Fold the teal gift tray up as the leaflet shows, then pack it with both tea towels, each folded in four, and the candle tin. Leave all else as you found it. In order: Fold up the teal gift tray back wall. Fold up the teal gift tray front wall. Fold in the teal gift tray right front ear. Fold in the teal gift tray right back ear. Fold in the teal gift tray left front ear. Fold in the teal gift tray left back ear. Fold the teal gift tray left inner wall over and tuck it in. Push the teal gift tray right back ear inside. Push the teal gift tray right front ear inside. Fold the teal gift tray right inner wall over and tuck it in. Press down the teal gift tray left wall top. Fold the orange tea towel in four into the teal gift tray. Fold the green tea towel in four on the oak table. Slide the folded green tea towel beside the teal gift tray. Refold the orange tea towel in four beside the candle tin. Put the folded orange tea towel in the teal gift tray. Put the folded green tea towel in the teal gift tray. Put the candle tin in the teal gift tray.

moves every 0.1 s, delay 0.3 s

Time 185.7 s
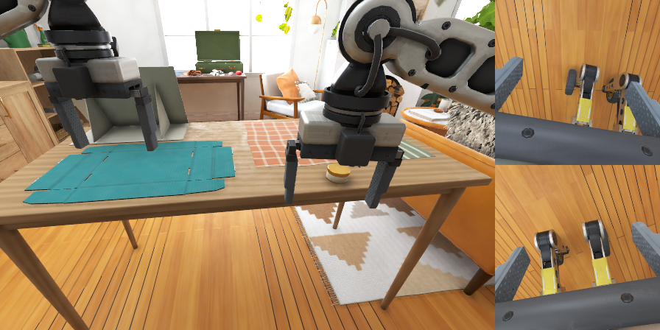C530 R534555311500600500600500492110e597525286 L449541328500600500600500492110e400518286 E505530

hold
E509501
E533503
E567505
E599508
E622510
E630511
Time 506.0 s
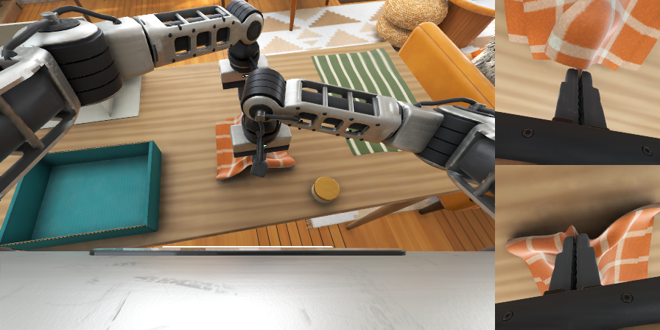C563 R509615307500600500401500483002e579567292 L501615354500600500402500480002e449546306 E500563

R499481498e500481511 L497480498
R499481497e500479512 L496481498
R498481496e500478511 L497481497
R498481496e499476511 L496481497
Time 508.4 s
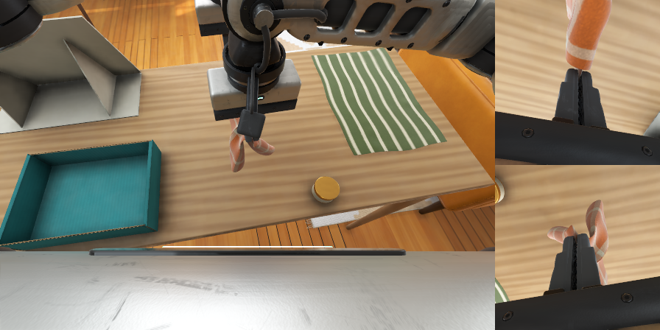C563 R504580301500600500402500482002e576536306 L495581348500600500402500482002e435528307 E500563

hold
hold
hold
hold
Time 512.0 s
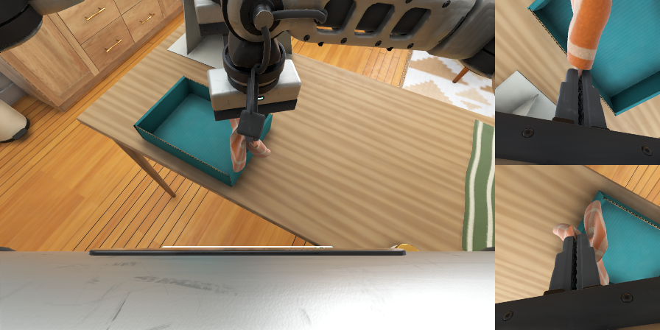C563 R504580301500600500402500482002e576536306 L495580348500600500402500481002e435528307 E500563

hold
hold
hold
hold
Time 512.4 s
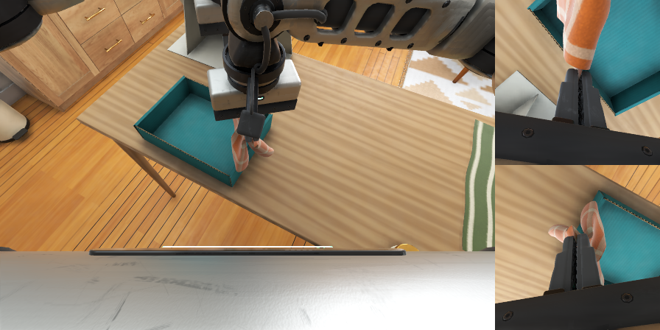C563 R504580301500600500402500482002e576536306 L495580348500600500402500481002e435528307 E500563

hold
hold
hold
hold
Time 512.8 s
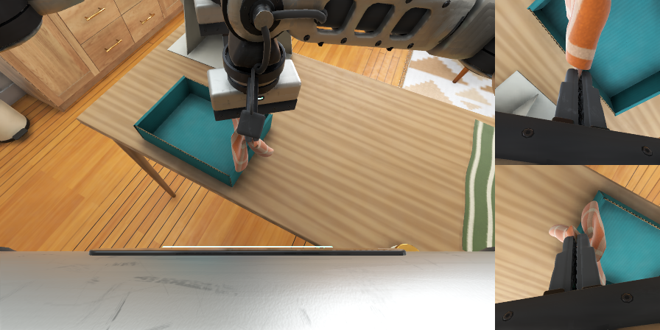C563 R504580301500600500402500482002e576536306 L495580348500600500402500481002e435528307 E500563

hold
hold
hold
hold
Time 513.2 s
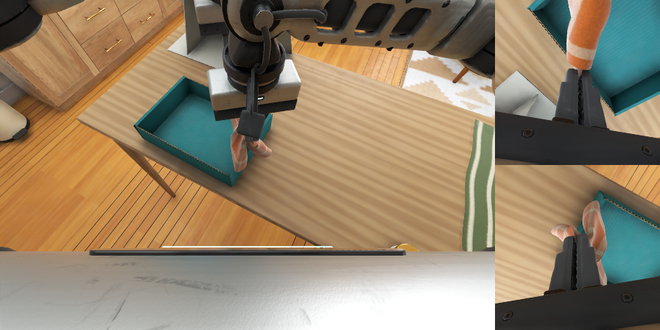C563 R504580301500600500402500482002e576536306 L495580348500600500402500481002e435528307 E500563

hold
hold
hold
hold
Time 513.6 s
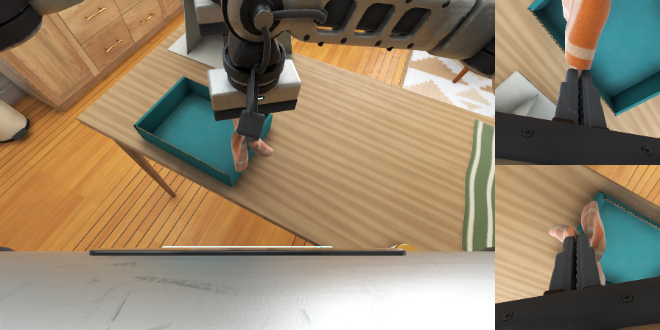C563 R504580301500600500402500482002e576536306 L495580348500600500402500481002e435528307 E500563

hold
hold
hold
R500500503500498500500 L496500502500498500500
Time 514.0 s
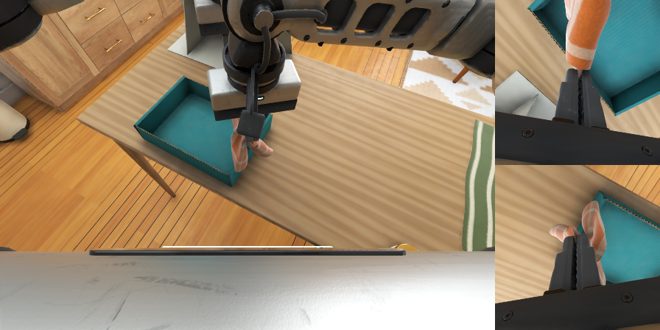C563 R504580301500600500402500482002e576536306 L495580348500600500402500481002e435528307 E500563

R499500506500495500500 L492500504500495500500
R498500509500493500500 L487500506500492500500
R498500512500491500500 L483500508500490500500
R498500516500488500500 L479500510500488500500
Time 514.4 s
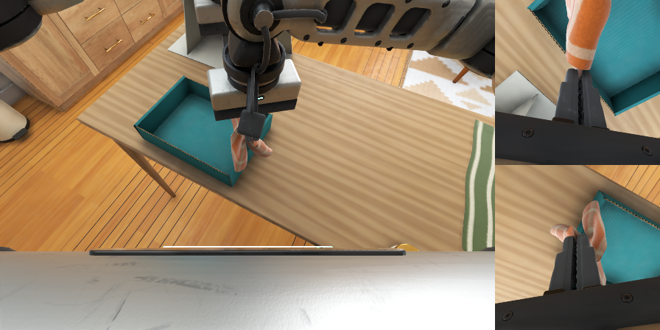C563 R504580302500600500402500480002e576536306 L494580348500600500402500480002e435528307 E500563

R498500519500486500500 L477500511500487500500
R498500520500486500500 L476500510500486500500
R497500520500486500500 L477500509500486500500
R496500520500486500500 L478500509500486500500
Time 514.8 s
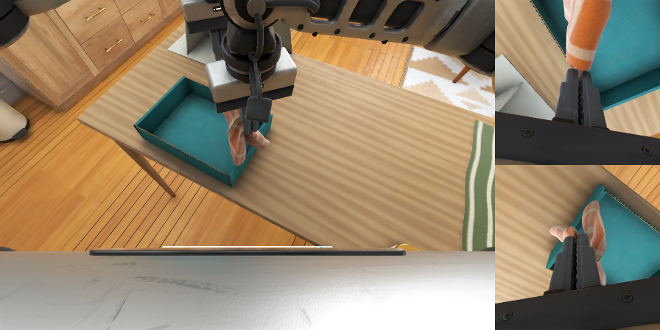C563 R504580307500600500406500467002e575535306 L487580351500600500406500466002e431528306 E500563

R496500521500486500500 L477500508500486500500
R496500521501486500500 L478500507500486501500
R496500522501486500500 L478500507500486501500
R495500523500486500500 L479499507500486500500
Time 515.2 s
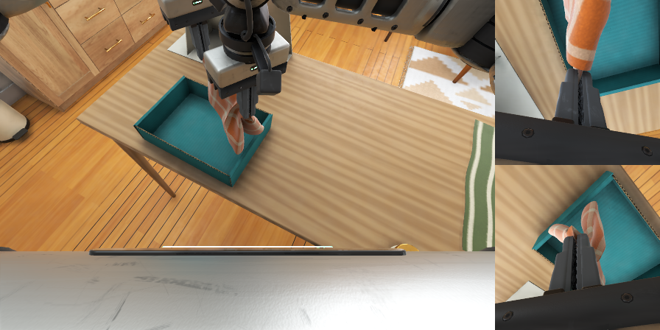C563 R502580316500600499415500448002e573534306 L477580356500600500415500448002e426529305 E500563

R494499524500486500500 L479499507500486500500e490496496
R494499524500486500500 L479500506500486500500
R495499523500486500500 L480500506500486500500
R494500521501487501500 L483500505500487500500
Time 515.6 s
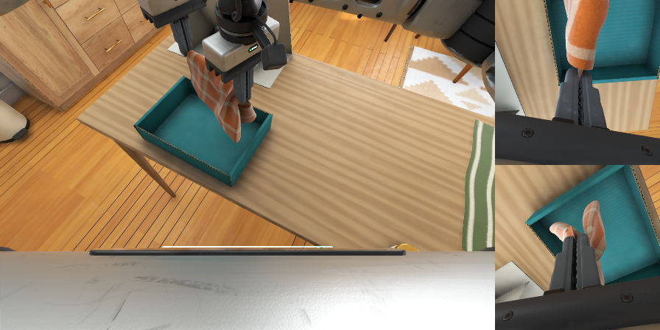C563 R500580326500600500428500431002e570533307 L468580359500600500428500431002e421529304 E500563

R494501519501489501500 L485500504500489500500
R496500514500492500500 L489500503500492500500
R497500510500495500500 L493500502500494500500
R499500505501497500500 L496500501
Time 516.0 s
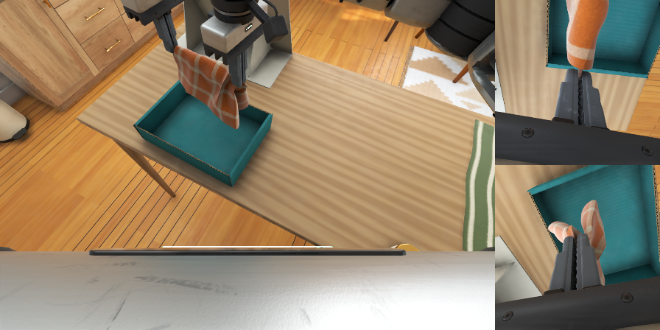C563 R498580335500600500443500418002e564531308 L459580361500600500444500417002e418528302 E500563

hold
R500499500
hold
R500500500
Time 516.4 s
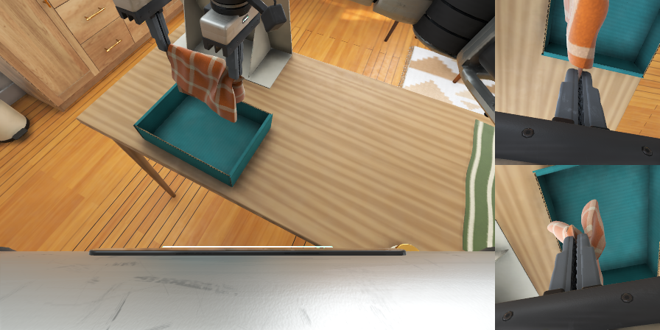C563 R496580340500600500451500413002e561531308 L456580362500600500451500413002e416528302 E500563

hold
hold
hold
hold
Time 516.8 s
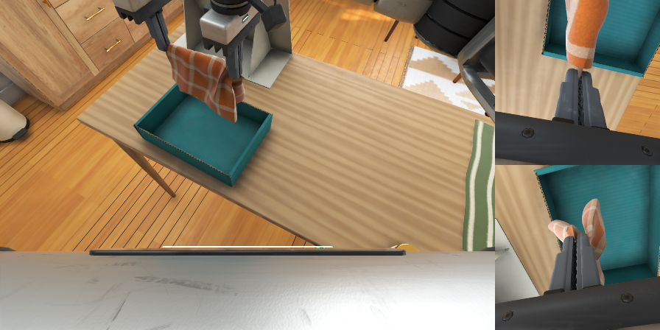C563 R496580340500600500451500413002e561530308 L456580362500600500451500413002e416528302 E500563

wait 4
R501503501 L501503501
R502507502 L502507502
R503512504 L503512504
R504515505 L503515505
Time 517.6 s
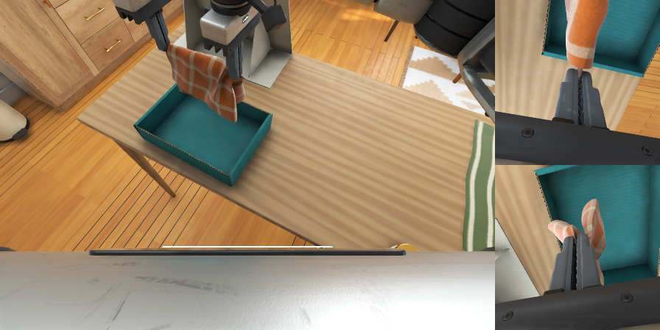C563 R496580340500600500451500413002e561530308 L456580362500600500451500413002e416528302 E500563

R504516505 L504516506
R504515505 L504515506
R504515506 L504515506
R505516507 L504515506
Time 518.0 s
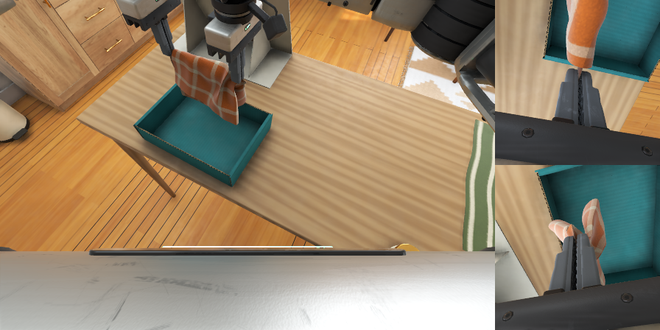C563 R498585342500600500451500413002e562533308 L457585364500600500451500413002e419530302 E500563

R505515507 L504515507
R504514506 L504515507
R502514502 L502514503501500500500
R499513498501500499500 L499513499502500500500
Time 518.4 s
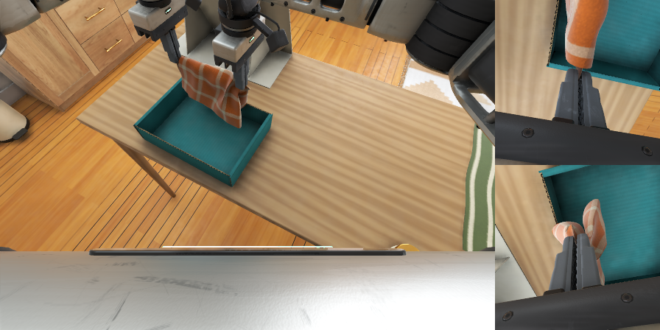C563 R499591344500600500451500413002e562536308 L459591366500600500451500413002e423533304 E500563

R496511494502500499500 L496511494502500499500
R493509490502500499500 L494508490502499498500e481502493
R492507487503500498500 L493506487503500498500
R492505486503500498500 L492505486503500499500
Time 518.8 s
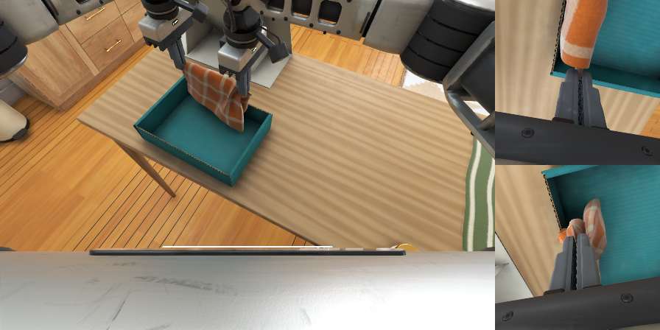C563 R500597345501600501451501413002e561539307 L459598368500600501451501413002e425536304 E500563

R493506486503500498500 L492506486503500498500
R493507487503500498500 L493508487503500498500
R493509488503500498500 L493509488503500498500
R494510489503500498500 L494510490503500498500
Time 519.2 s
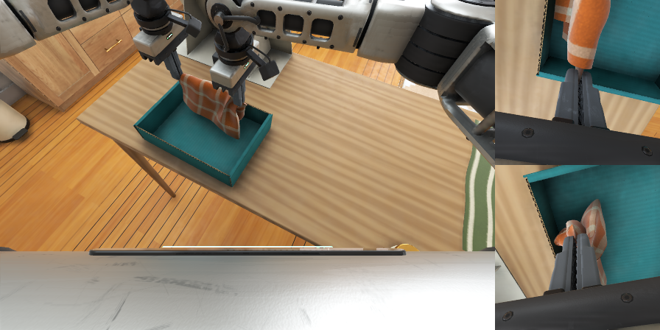C563 R497601340503600505451506413002e561540307 L457601363502600505451506413002e415538300 E500563

R494511490504499498500 L494511490504500498500
R495511490504499498500 L494511490504500498500
R494511490504500498500 L494511489504500497500
R494511490504500498500 L494511490504500497500
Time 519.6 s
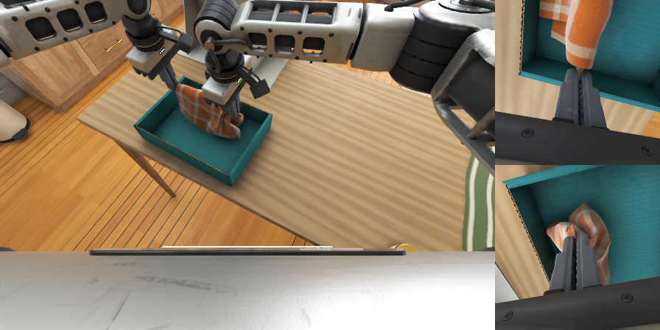C563 R494605335506599510451511414002e559542307 L454605357505599510451511413002e407540295 E500563

R494511489504500498500 L494512490504500498500
R495511490504500498500 L495511490503500498500
R495512490503500498500 L495512490503500498500
R495512490503500498500 L494512490504500498500
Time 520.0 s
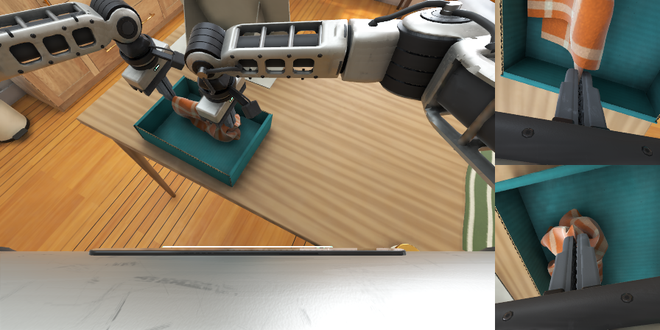C563 R492609331509598516452518414002e556544306 L451610353509598516452518414002e400542289 E500563

R495512491504500498500 L494513490504500498500
R495513491503500498500 L495513491503500498500
R495513491503500498500 L495513491503500498500
R495513491503500498500 L495513491503500498500
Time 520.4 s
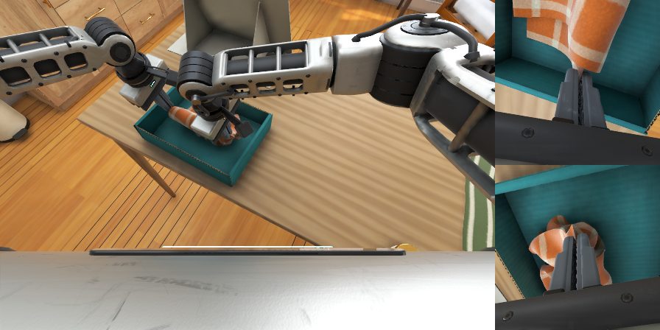C563 R490615326512597521453524415002e553547305 L449615348512597521452524415002e396544284 E500563

R494513490503500498500 L495513491503500498500
R495512491503500498500 L495512491503500498500
R496510493503500499500 L496509492503500499500
R498507495502500499500 L497507494502500499500
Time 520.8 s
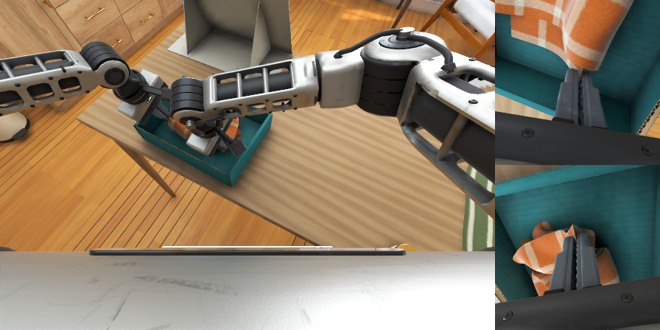C563 R487620322514596526453530417002e549550304 L446620344515595526453530417002e392546279 E500563

R499504497
L499501500
R500500500
L500500500
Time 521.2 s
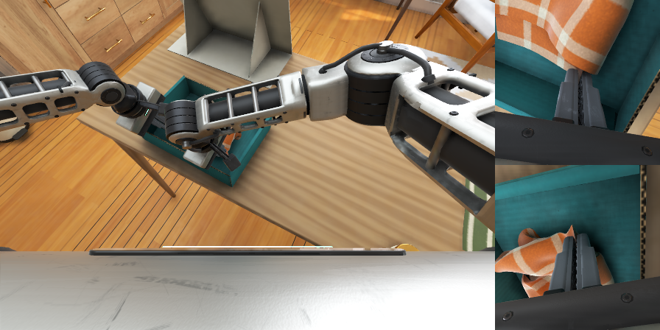C563 R485625319517594529454534418002e546552302 L445625341517594530454534418002e389548275 E500563

hold
hold
hold
R499500499499500501500 L499500499499500501500
R498500498497500502500 L498500497497500502500e501495504
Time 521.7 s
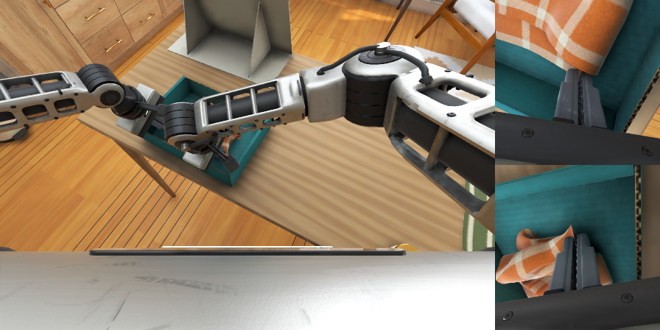C563 R485625319517594530454534418002e545552302 L445625341517594530454534418002e389548275 E500563

R497500495495500503500 L497500496495500503500
R497500494494500504500 L496500495494499504500
R496500493493500504500 L496501494493500504500
R496500494492500504500 L495500494492500504500
R496500494492500504500 L495500494492500504500
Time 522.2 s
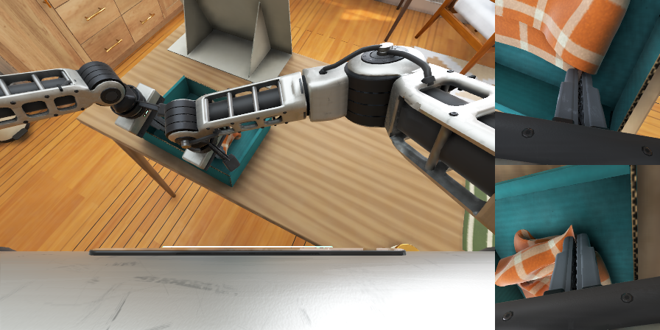C563 R485625318514596526453529417002e546553302 L444625340514596526453529417002e390546277 E500563

R496500493493500504500 L496500493493500504500
R496500493493500504500 L496500493493500504500
R496500493493500504500 L496500494493500504500
R497500495494500503500 L496500495494500504500
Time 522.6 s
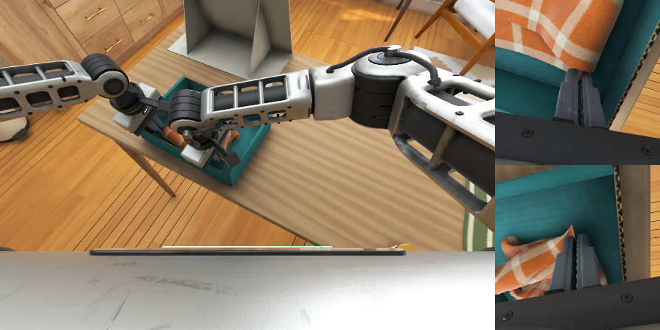C563 R483625315508599515452517414002e548554302 L442625337508599515452517414002e391546279 E500563

R498500496496500502500 L498499496495500503500
hold
R499500499499500500500 L499500500
hold
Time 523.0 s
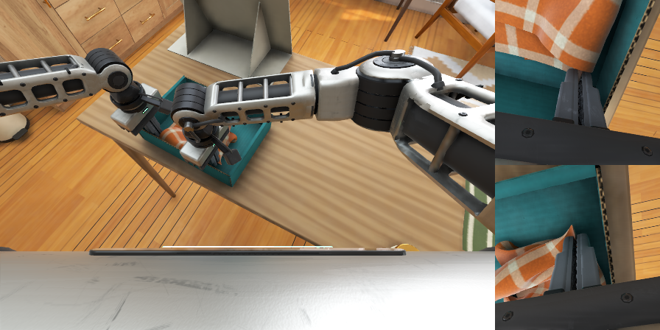C563 R481625312503600505451506413002e550555302 L440625335503600505451506413002e393546281 E500563

R500500500
hold
L500499500
R501496501 L500495501
